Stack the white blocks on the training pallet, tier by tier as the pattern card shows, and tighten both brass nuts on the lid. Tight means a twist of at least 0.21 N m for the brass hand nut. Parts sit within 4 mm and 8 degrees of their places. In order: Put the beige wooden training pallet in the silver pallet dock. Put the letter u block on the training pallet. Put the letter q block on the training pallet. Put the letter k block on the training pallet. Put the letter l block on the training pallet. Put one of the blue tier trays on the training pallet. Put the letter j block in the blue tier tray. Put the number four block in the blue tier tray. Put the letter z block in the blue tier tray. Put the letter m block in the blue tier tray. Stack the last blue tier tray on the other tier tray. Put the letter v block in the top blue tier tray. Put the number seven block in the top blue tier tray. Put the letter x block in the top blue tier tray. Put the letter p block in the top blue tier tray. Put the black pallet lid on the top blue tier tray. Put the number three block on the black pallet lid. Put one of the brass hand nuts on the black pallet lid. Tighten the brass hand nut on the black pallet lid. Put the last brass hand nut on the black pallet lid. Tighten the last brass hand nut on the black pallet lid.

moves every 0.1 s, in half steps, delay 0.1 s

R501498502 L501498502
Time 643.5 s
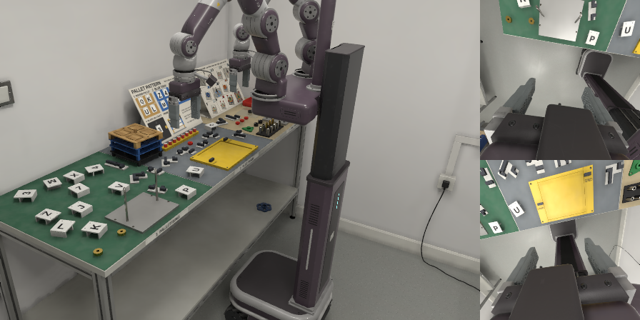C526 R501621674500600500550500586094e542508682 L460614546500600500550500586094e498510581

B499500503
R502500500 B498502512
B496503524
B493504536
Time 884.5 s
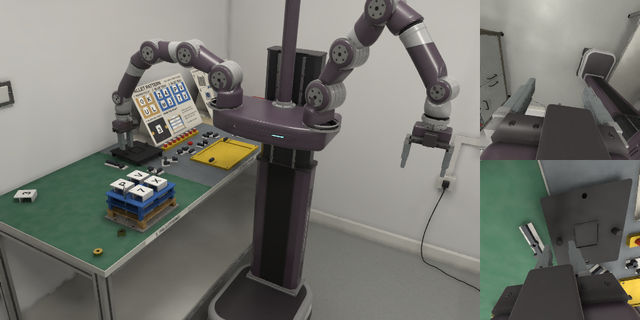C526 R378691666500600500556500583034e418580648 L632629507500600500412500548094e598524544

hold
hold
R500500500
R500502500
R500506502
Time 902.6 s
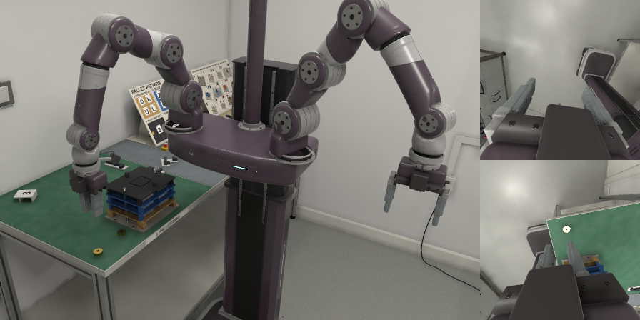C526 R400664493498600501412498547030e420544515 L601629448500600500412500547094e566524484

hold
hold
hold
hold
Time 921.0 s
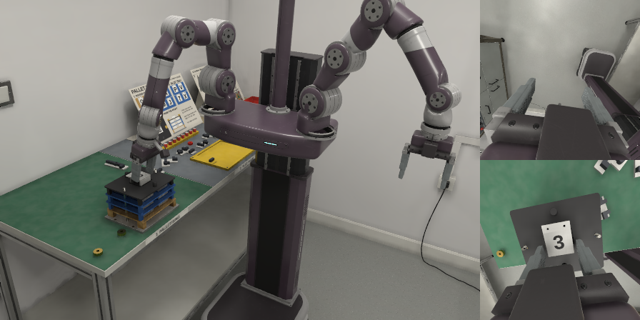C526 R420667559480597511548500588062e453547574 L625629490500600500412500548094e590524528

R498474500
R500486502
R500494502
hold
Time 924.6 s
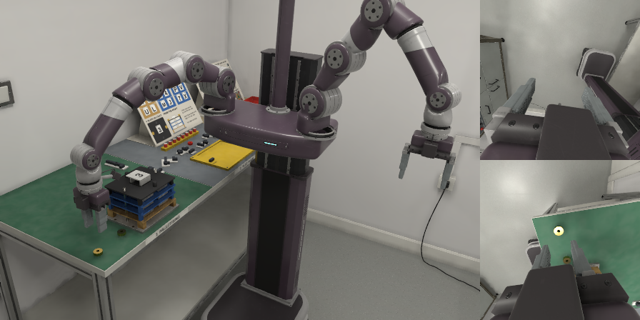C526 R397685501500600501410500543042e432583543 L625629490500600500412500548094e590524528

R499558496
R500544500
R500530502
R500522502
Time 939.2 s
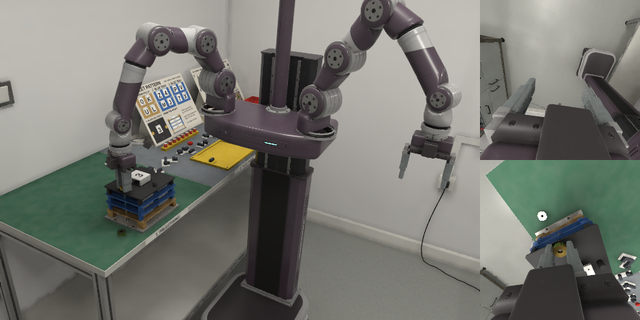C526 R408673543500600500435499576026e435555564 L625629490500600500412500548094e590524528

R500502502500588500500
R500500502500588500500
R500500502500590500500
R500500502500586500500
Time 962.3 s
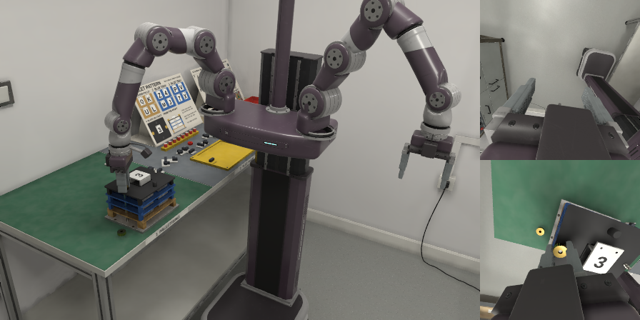C526 R408673543500600500508500600026e434554564 L625629490500600500412500548094e590524528

R501498502500580500500
R501498502500580500500
R501498502498580500500
R501498502498580500500
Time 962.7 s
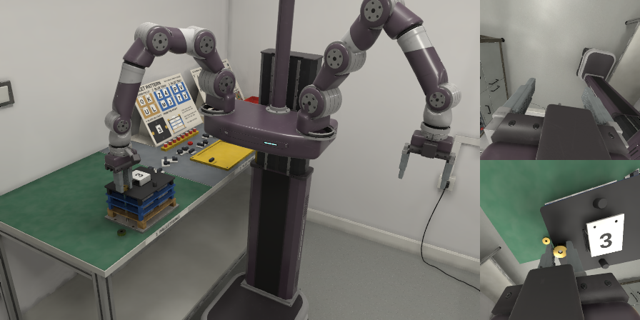C526 R408673543500600500562500578026e434554564 L625629490500600500412500548094e590524528

R501498502500580500500
R501498502500580500500
R501498502500580500500
R501498502500580500500
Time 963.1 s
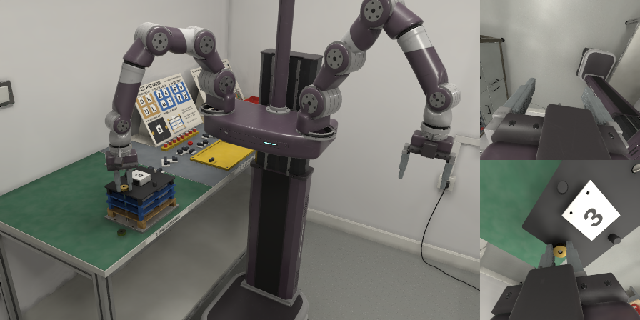C526 R408673543500600500596500529026e434554564 L625629490500600500412500548094e590524528

R501498502500580500500
R501498502500578500500
R500498502500566500500
R500498502500538500500
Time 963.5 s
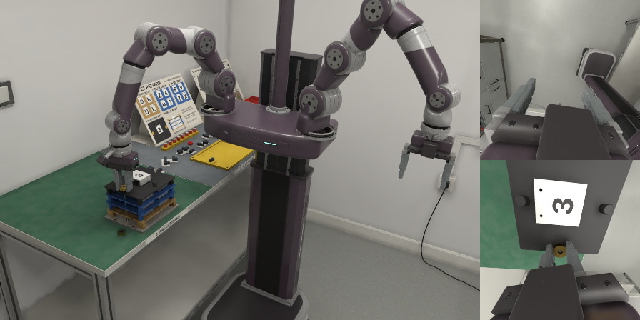C526 R409673543500600500594500467026e434554564 L625629490500600500412500548094e590524528

hold
hold
R500498502500500500516
hold
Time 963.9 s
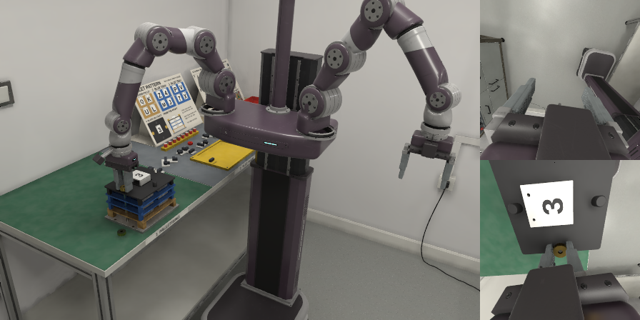C526 R409673543500600500592500462030e434555564 L625629490500600500412500548094e590524528

hold
hold
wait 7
R500500502500490500500
R500500502500466500500
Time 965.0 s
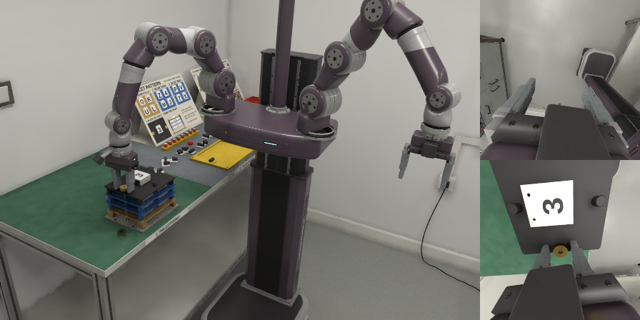C526 R408673543500600500593500463042e434554564 L625629490500600500412500548094e590524528

R500498502500446500500
R501498502500440500500
R501498502500438500500
R500500502500438500500
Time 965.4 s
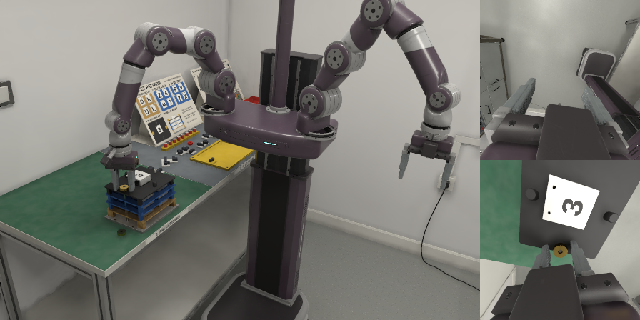C526 R409673543500600501600500500042e434554564 L625629490500600500412500548094e590524528

R500500500500438500500
R502498500500438500500
R501498502500438498500
R500500502500438498500
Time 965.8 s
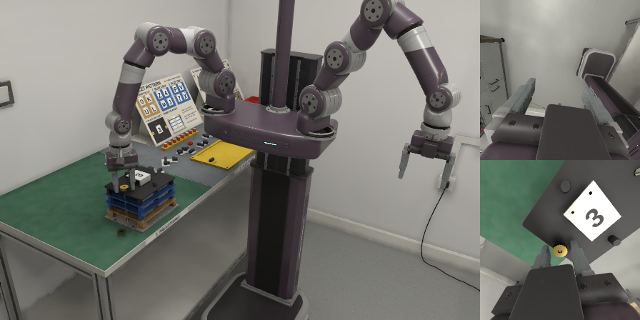C526 R409673543500600501586500551042e434554563 L625629490500600500412500548094e590524528

R500500502500440500500
R500498502498438500500
R500498502498438500500
R500498502500438500500
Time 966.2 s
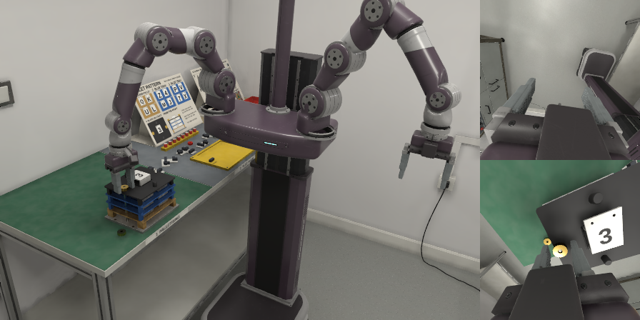C526 R409673543500600500559500581042e434554563 L625629490500600500412500548094e590524528

R500498502500438500500
R500498502500438500500
R500500502500440500500
R500500502500440500500
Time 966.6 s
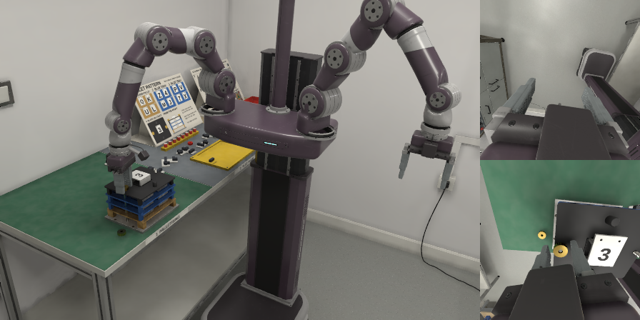C526 R408673543500600500517500599042e434554563 L625629490500600500412500548094e590524528

R500498502500438500500
R501498504500438500500
R501498504500438500500
R500500502500438500500
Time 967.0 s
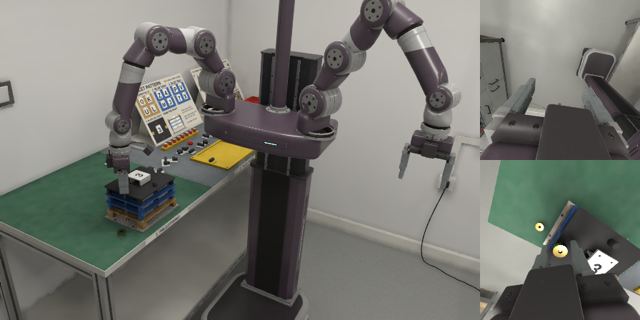C526 R408673543500600500471500596042e434554564 L625629490500600500412500548094e590524528

R500500502500438500500
R500498502500438500500
R500498502500438500500
R500498500500438500500
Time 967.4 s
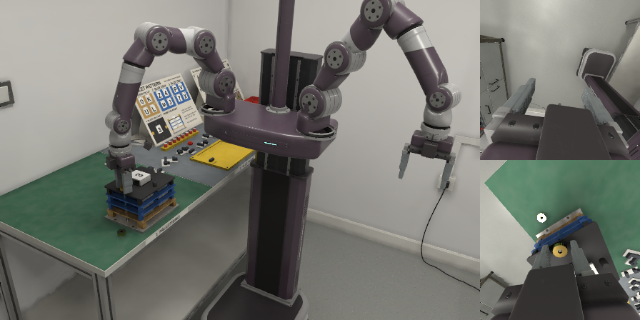C526 R408673543500600500431500572042e434554564 L625629490500600500412500548094e590524528

R500500500500440500500
R500500502500448500500
R501498502500472500500
R501498502
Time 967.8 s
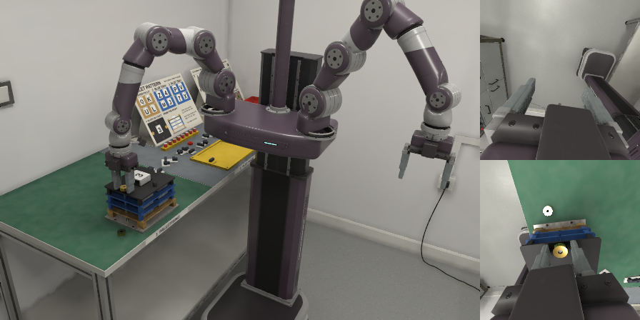C526 R408673543500600500408500538042e434554563 L625629490500600500412500548094e590524528

hold
R499500504500500500500
hold
R500498502
hold
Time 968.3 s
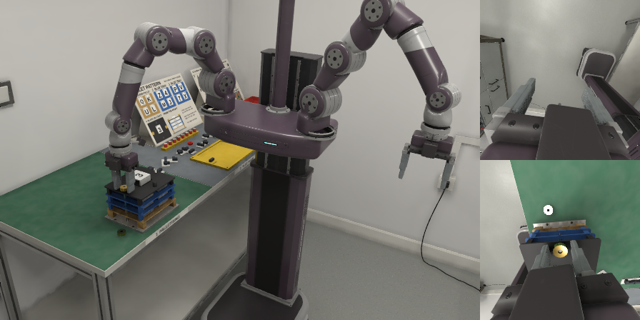C526 R408673543500600500408500538042e434554564 L625629490500600500412500548094e590524528

hold
R500498502500500500493
hold
R500500502500500500493
R500500502500500500493
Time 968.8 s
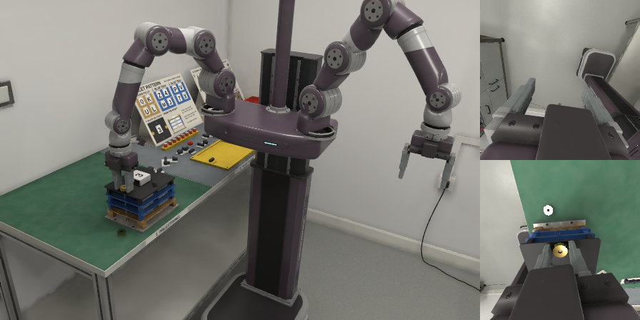C526 R408673543500600500408500538031e434554564 L625629490500600500412500548094e590524528

R500498502500500500493
R501498502500500500493
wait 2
R500498502500500500493
R500498502500500500504
hold
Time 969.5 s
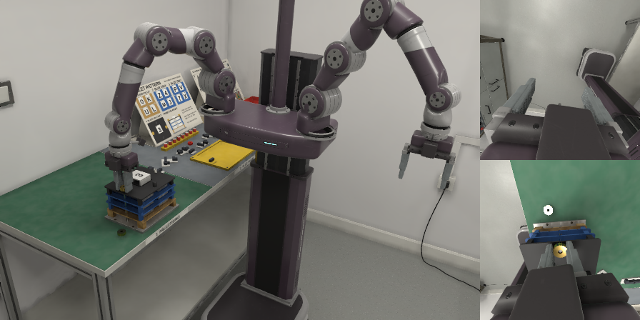C526 R408673543500600500408500538026e434554563 L625629490500600500412500548094e590524528

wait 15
R500498502500512502500
R500498502500544502500
R500498502500570500500
R500498502500578500500
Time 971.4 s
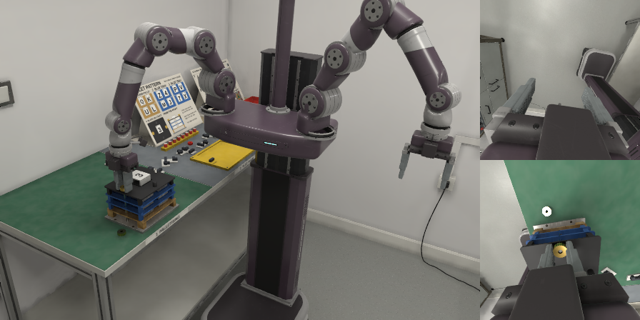C526 R408673543499600500414499551026e434554563 L625629490500600500412500548094e590524528

R500498502500580500500
R500498502500580500500
R500498502500580500500
R500498502500578500500
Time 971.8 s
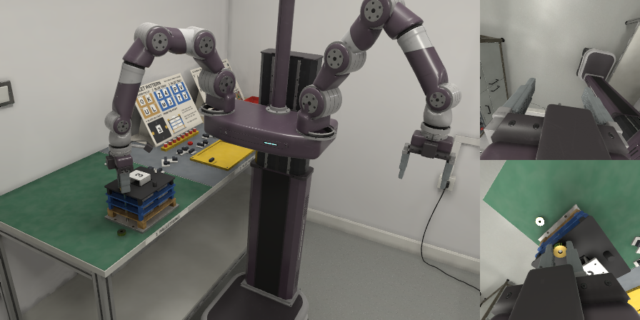C526 R408673543500600501457499590026e434555563 L625629490500600500412500548094e590524528

R500498502500580502500
R500498502500580502500
R500498502498580500500
R500498502498580500500
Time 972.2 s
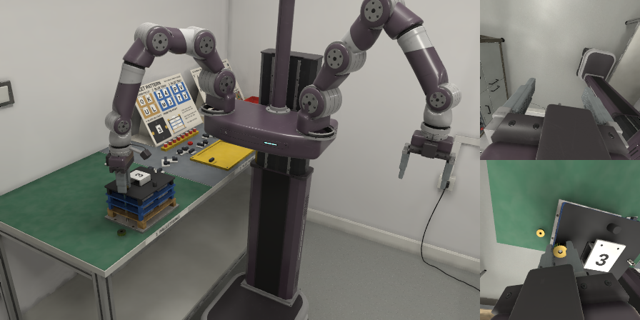C526 R408673543500600501523499597026e434555563 L625629490500600500412500548094e590524528

R500498502500580500500
R500498502500580500500
R501498502500578500500
R501498502500580500500
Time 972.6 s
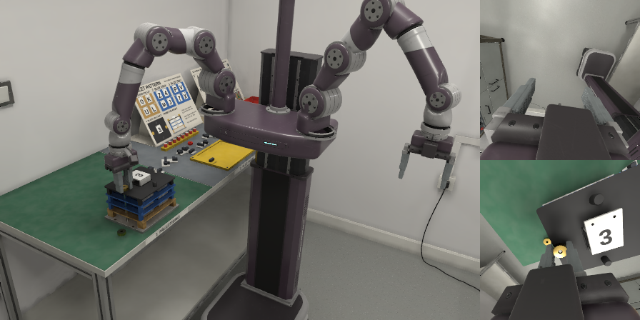C526 R408673543500600500569500573026e434555563 L625629490500600500412500548094e590524528

R501498502500580500500
R501498502500580500500
R500498502500580500500
R500498502500580500500
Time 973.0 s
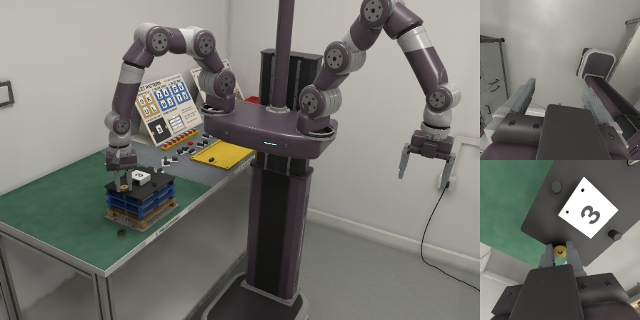C526 R408673543500600500599500514026e434555563 L625629490500600500412500548094e590524528

R500498502500580502500
R500498502500568500500
R500498502500536500500
hold
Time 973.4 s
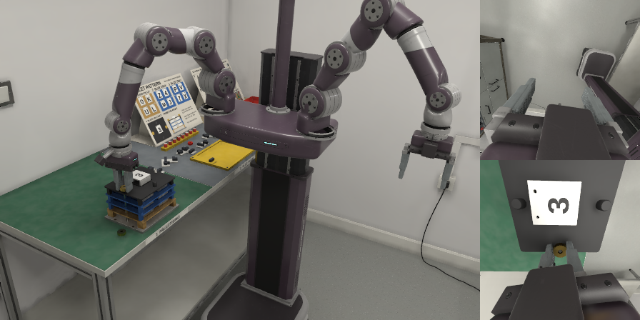C526 R408673543500600500594500466026e434555563 L625629490500600500412500548094e590524528

hold
R500498502500500500516
hold
hold
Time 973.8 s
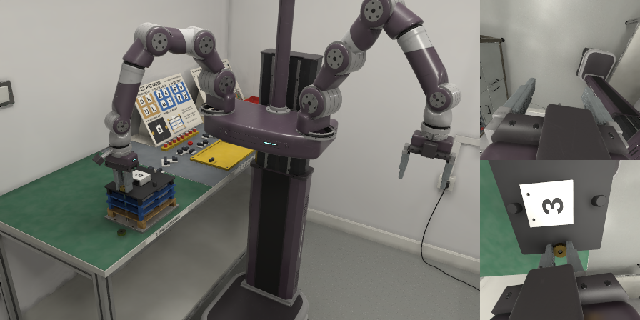C526 R408673543500600500592500462030e434555563 L625629490500600500412500548094e590524528

hold
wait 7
R501500502500490500500
R501500502500466500500
R500498502500446500500
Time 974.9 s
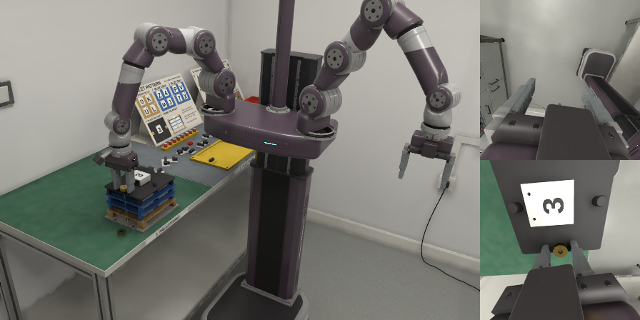C526 R409673543500600500595500468042e434555563 L625629490500600500412500548094e590524528

R500498502500440500500
R500498502500438500500
R501500502500438500500
R500500502500438500500
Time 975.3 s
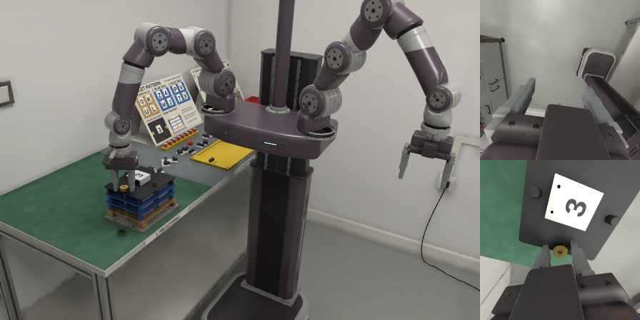C526 R409673543500600501600500506042e434555563 L625629490500600500412500548094e590524528

R500498502500438500500
R500498502500438500500
R500498502500438498500
R500500502500438498500
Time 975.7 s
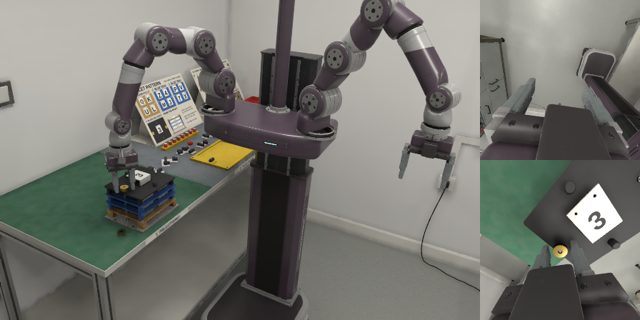C526 R408673543500600501586500551042e434555563 L625629490500600500412500548094e590524528

R500500502500440500500
R500498502500438500500
R500498502500438500500
R500498502498438500500
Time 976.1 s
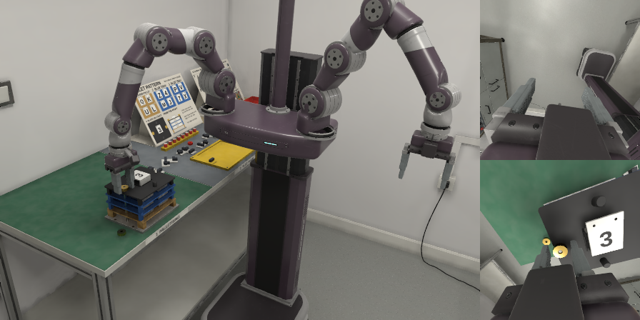C526 R408673543500600501554499584042e434555563 L625629490500600500412500548094e590524528

R500498502500438500500
R500498502500438500500
R501500502500438500500
R501500502500440500500
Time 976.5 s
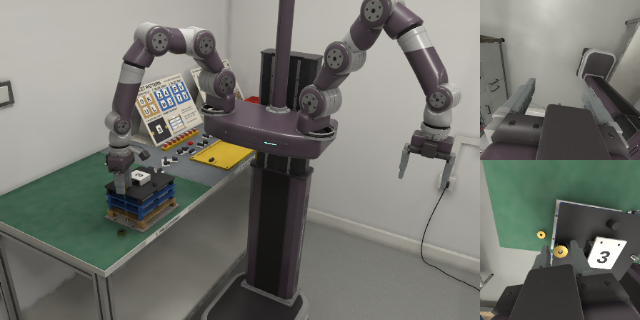C526 R408673543499600501510499599042e434554563 L625629490500600500412500548094e590524528

R500498502500440500500
R498498501500438500500
R500498502500438500500
R500500502500438500500
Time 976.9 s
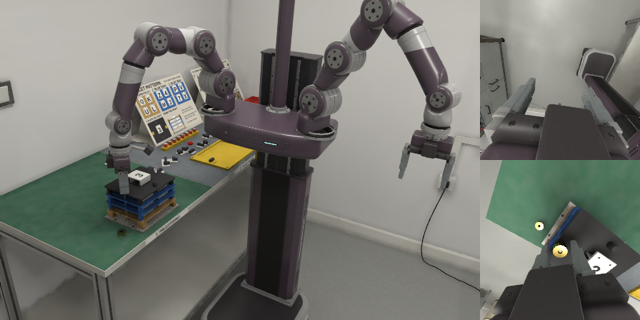C526 R408673543499600500465499594042e434554563 L625629490500600500412500548094e590524528

R500500502500438500500
R500498502500438500500
R501498502500438500500
R501498502500438500500
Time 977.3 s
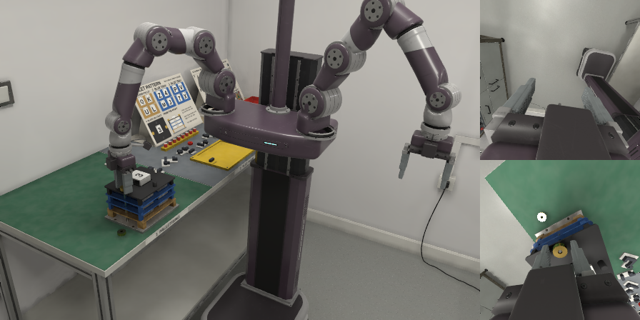C526 R408673543499600500427499568042e434554563 L625629490500600500412500548094e590524528

R500500502500448500500
R500500502500472500500
R500498502
hold
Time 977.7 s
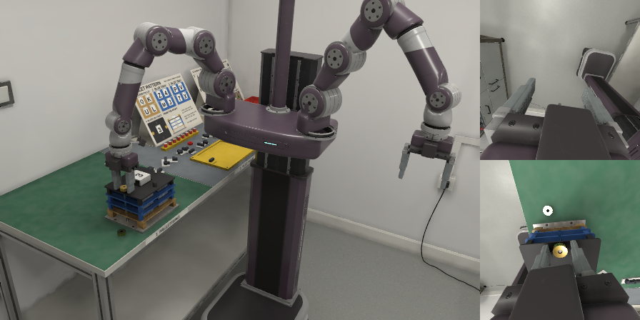C526 R408673543499600500408499538042e434554563 L625629490500600500412500548094e590524528

hold
hold
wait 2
R500500502500500500493
hold
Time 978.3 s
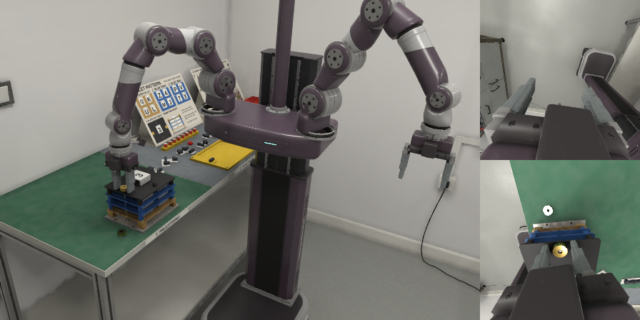C526 R408673543499600500408499538042e434554563 L625629490500600500412500548094e590524528

R500498502500500500493
hold
R501498502500500500493
hold
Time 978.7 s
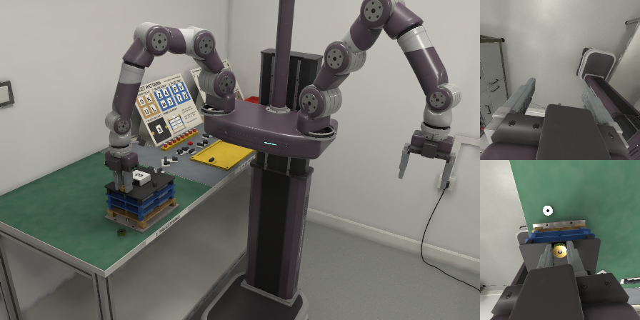C526 R408673543499600500408499538028e434554563 L625629490500600500412500548094e590524528

R500500502
hold
R500500502500500500493
R500500502500500500504
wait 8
R500498502
hold
hold
hold
hold
hold
hold
hold
R500498502500512500500
R500498502500544500500
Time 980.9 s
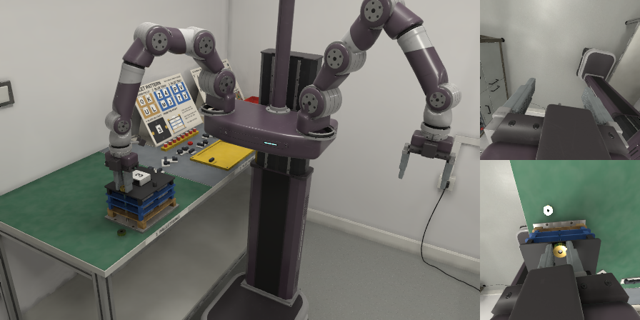C526 R408673543499600500408499538026e434554563 L625629490500600500412500548094e590524528

R500498502500570500500
R500498502500578500500
R500498502500578500500
R500498502500580500500
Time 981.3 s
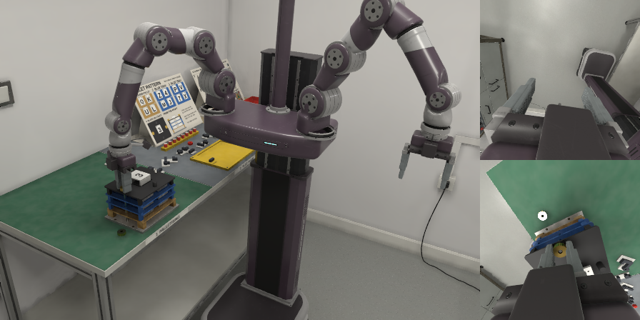C526 R408673543500600500432499573026e434554563 L625629490500600500412500548094e590524528

R500498502500580500500
R500498502500580500500
R500498502500580500500
R500498502500580500500
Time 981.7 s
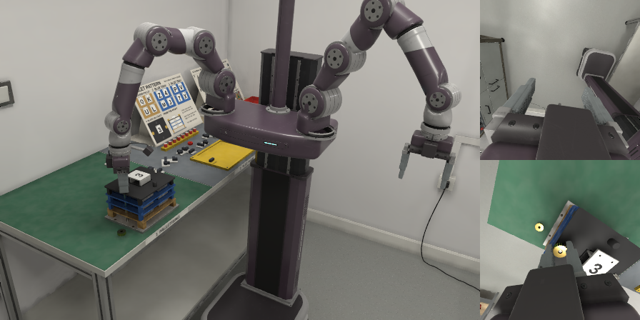C526 R408673543500600501493499600026e434555563 L625629490500600500412500548094e590524528

R500498502500580500500
R500498502500580500500
R500498502500580500500
R500498502500580500500
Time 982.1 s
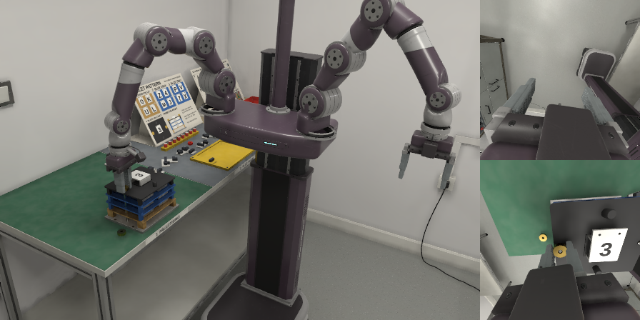C526 R408673543500600501543499590026e434555563 L625629490500600500412500548094e590524528

R500498502500580500500
R500498502500580500500
R500498502500580500500
R500498502500580500500
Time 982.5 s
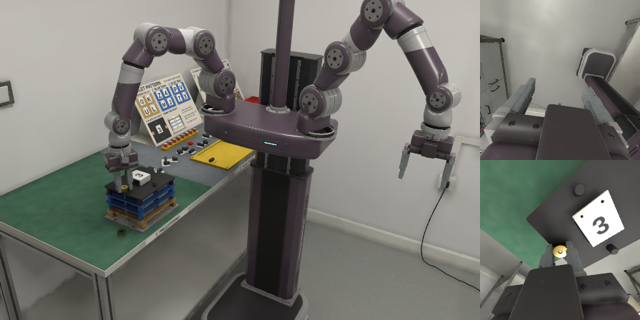C526 R408673543501600500587499550026e434555563 L625629490500600500412500548094e590524528

R500498502500580500500
R500498502500580500500
R500498502500580500500
R500498502500568500500
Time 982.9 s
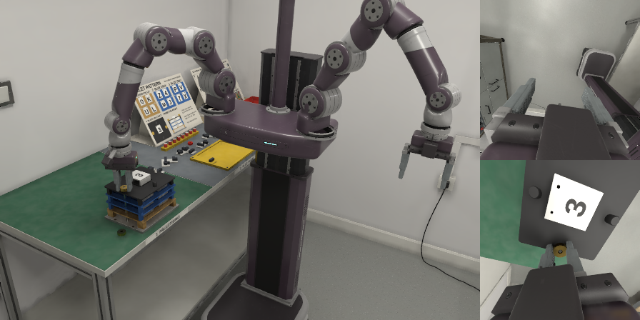C526 R408673543501600500599499485026e433555563 L625629490500600500412500548094e590524528

R500498502500536500500
R500498502500510500500
hold
hold
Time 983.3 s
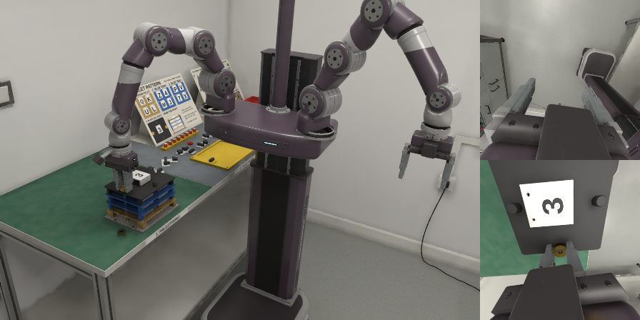C526 R409673543501600500592499462026e433555563 L625629490500600500412500548094e590524528

R500498502500500500516
hold
hold
hold
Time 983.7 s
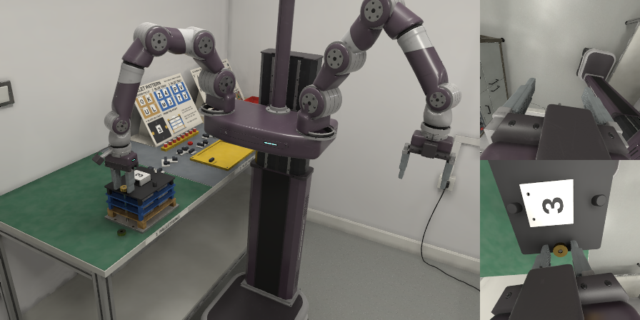C526 R408673543501600500592499462042e434554563 L625629490500600500412500548094e590524528

R501500502
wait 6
R500498502500490500500
R500498502500466500500
R500500502500446500500
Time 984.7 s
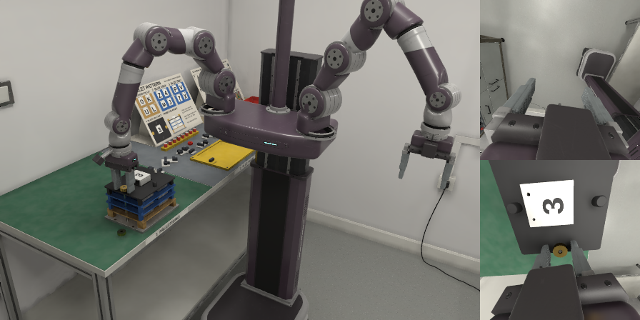C526 R409673543501600500593499464042e434555563 L625629490500600500412500548094e590524528

R500500502500440500500
R501498502500438500500
R501498502500438500500
R500498502500438500500
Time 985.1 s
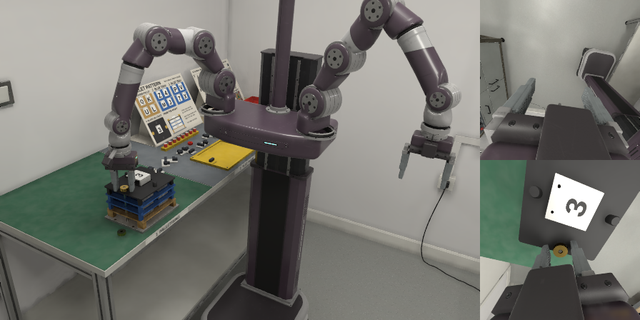C526 R409673543500600501599499513042e434555563 L625629490500600500412500548094e590524528

R500500502500438500500
R500500502500438500500
R500498502500438498500
R500498502500440498500
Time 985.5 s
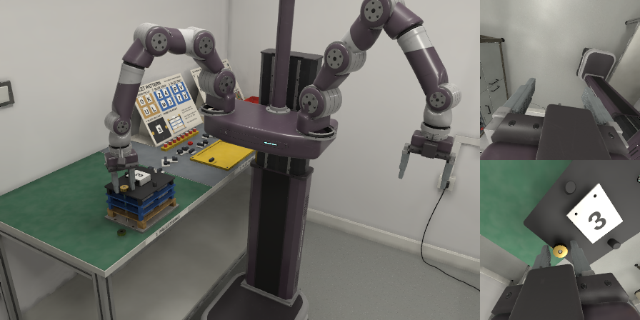C526 R408674543500600501586500551042e434555563 L625629490500600500412500548094e590524528

R500500502500440500500
R500500502500438500500
R501498504500438500500
R501498504498438500500
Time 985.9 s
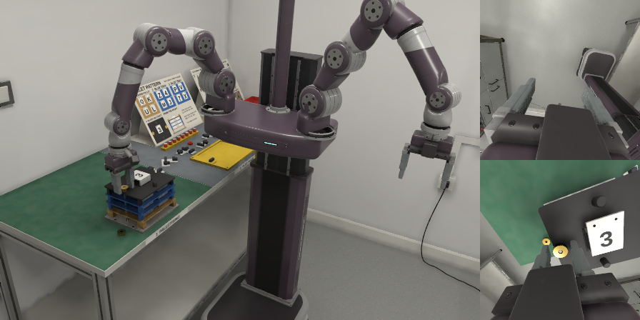C526 R408674543500600501554499584042e434555563 L625629490500600500412500548094e590524528

R500498502498438500500
R500498502500438500500
R500500502502438500500
R500500502500438500500
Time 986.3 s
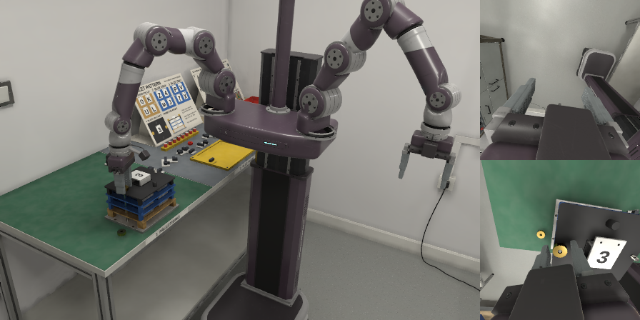C526 R408673543500600501511499599042e434554563 L625629490500600500412500548094e590524528

R500498500500440500500
R500498500500440500500
R500498502500438500500
R500500502500438500500
